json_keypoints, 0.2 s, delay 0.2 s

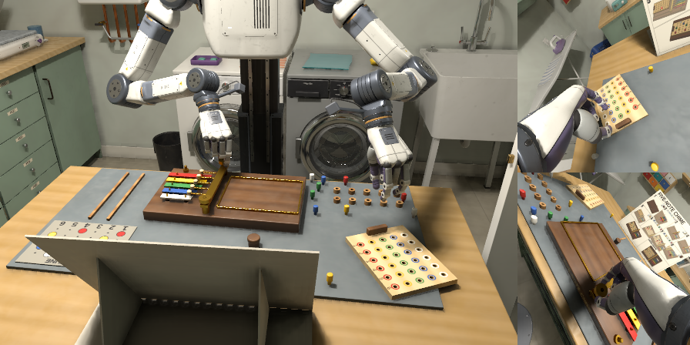R 346 -55 937, 1 0 -100, 88 48 0, 12, tips 13 28 125, 16 67 126, 6 45 69, -10 42 61, -22 41 56. L 561 342 988, 0 0 -100, -91 -41 1, 12, tips 11 -26 124, 21 -72 125, 6 -34 78, -12 -67 121, -18 -33 68. Base. Camera 1418 181 1490, -87 -11 -48, -12 99 -2
{"right": {"points": [344.9, -54.1, 1056.6, 331.4, -62.2, 936.6, 359.9, -46.8, 936.7], "thumb": [13.3, 28.4, 124.6], "index": [15.5, 67.1, 125.6], "middle": [6.4, 44.5, 69.4], "ring": [-10.2, 42.0, 61.1], "little": [-21.7, 40.5, 55.7]}, "left": {"points": [561.4, 341.7, 1107.7, 546.3, 335.1, 987.8, 575.3, 348.0, 987.6], "thumb": [11.1, -26.1, 124.4], "index": [21.1, -72.2, 125.2], "middle": [5.8, -33.5, 78.0], "ring": [-12.4, -66.5, 121.2], "little": [-17.7, -32.7, 67.8]}, "base": [0.0, 0.0, 0.000]}

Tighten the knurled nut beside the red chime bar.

{"right": {"points": [344.7, -54.1, 1056.8, 328.9, -63.4, 936.8, 361.9, -45.6, 936.9], "thumb": [8.2, 25.7, 124.3], "index": [21.6, 69.9, 125.3], "middle": [6.4, 44.5, 69.5], "ring": [-10.2, 42.0, 60.6], "little": [-21.1, 40.6, 55.1]}, "left": {"points": [561.2, 341.5, 1107.7, 546.2, 334.9, 987.8, 575.1, 347.8, 987.6], "thumb": [10.9, -26.3, 124.4], "index": [21.1, -72.1, 125.1], "middle": [5.8, -33.5, 77.9], "ring": [-12.2, -66.2, 120.6], "little": [-17.6, -32.7, 67.7]}}
